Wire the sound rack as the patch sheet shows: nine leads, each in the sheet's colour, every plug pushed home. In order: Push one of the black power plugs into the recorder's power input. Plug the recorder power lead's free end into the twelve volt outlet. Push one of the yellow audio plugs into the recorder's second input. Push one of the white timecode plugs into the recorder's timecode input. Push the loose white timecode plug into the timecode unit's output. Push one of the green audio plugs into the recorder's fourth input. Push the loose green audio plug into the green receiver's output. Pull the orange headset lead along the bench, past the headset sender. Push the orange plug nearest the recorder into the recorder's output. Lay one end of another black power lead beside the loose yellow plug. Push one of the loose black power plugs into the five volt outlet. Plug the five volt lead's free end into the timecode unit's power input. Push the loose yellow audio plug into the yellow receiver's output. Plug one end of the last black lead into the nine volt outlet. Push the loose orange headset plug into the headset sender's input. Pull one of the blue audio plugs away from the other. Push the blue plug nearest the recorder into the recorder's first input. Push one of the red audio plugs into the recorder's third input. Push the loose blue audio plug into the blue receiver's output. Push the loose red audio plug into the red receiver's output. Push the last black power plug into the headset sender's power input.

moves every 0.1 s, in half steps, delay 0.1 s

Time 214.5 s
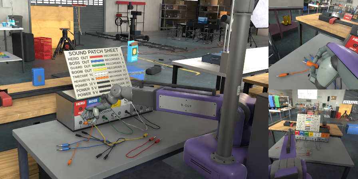C516 R444645593470587460420500560000t518537604i521557604m507533570r492529564l483531557e506602587

R517468534501526502500
R518468536500526500500
R518468538500526500500t500504497
R518470538500526500500
R518470538500526500500t500503497
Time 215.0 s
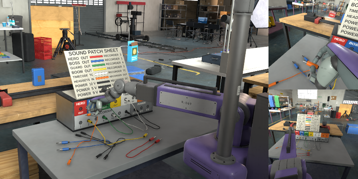C516 R447638602462587468435500576000t518537604i519557604m507532570r492529564l483531557e509596587

R518468536502526499500t500504497i501494497
R519468535502526499500t500506496i501493496
R520468533500526500500t501507495i502492495
R522468532500526500500t501508494i502491494
R522470532500526500500t501509494i502490494
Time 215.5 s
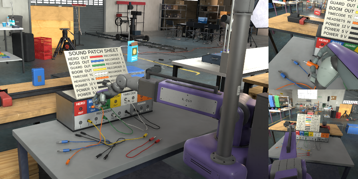C516 R452630612456587477454500589000t518537604i520557603m507532570r492529564l483531557e511589587

R521470530502524499500t500508494i501491495
R519468529502524499500t501509494
R522468532500522500500t501510493i502490494
R525466537500522500500
R532464539500522500500t501508494i502492495
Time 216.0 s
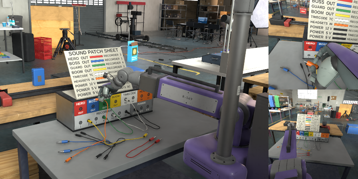C516 R456623620452587486473500596000t518537604i520556603m507532569r492529564l483531557e513583588

R535464535502522499500t500507494i500493496
R535462531503522501500t500508494i500492496
R533464527500522500500t500509494i500491495
R531466528500520500500t501510493i501490494
R530468529500520500500
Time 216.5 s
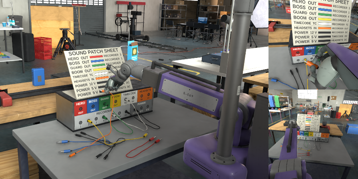C516 R464614629450587496492500600000t518537604i519557603m507532569r492529564l483531557e516576590

R525474524500516500500t501508494i501492495
R518480516500512500500t500505496i496495497
R512488508t500503496i496496497
Rt501503496
Ri501495497
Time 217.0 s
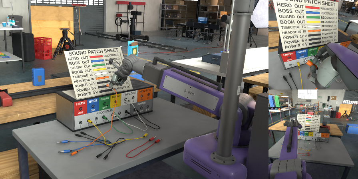C516 R469609633450587501503500600000t518537604i519558604m507532569r492529564l483531557e517573591

hold
R503498501
Rt500504500i501495498
Rt500505500i501495498
Rt500505499i501495497
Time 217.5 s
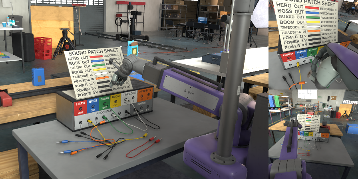C516 R469609633450587501503500600000t518540602i520552601m507532569r492529564l483531557e517573591

Rt500506498i501494497
hold
hold
Rt501506497i501494496
Rt501508496i501493495
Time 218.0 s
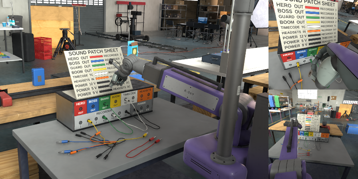C516 R469609633450587501503500600000t517541603i520551602m507532569r492529564l483531557e517573591

R503500501t501507496i501494495m500500501l500500501
R501506502501498497500t501502499i500499498m500501505r500500503l500501504
R499516503502494495500t500494501i498508501m500502509r499501510l500500505
R493526503503488492500t499489502i497514503m500502513r499501508l500501509
R490538507504484490500t499491500i497513503m500502511l500501506
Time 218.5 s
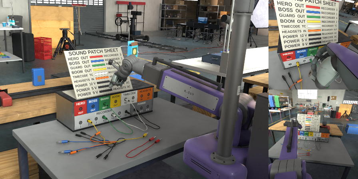C516 R468612634452588501500499600000t518539603i520556603m507534576r492529570l483531561e516575592

R484550509505480487500t500492502m499502508r500502506l499502506
R480562509507476482500t501496500m500501503r500501503
R478568509509474481500m500501502r500501503
R479570511508472479500r500500502l500500504
R479572511507472480500
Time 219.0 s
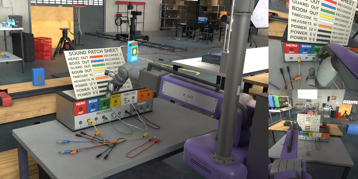C516 R463627636465594498480495598006t518530604i518567605m507536586r491531577l482533568e510586597

R478570509507472480500
R478572509509472481500
R478572509509472481500
R480574509508472479500
R479572507508472479500
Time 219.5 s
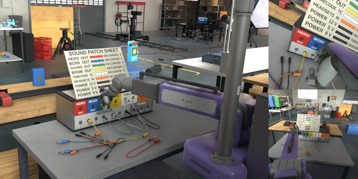C516 R458646638484599498455494589007t518529604i518567605m507536587r491531579l482532571e502600602

R476572510508472479500
R477570512507472480500
R481562510507474482500
R485556506506478484500
R490552502504486490500
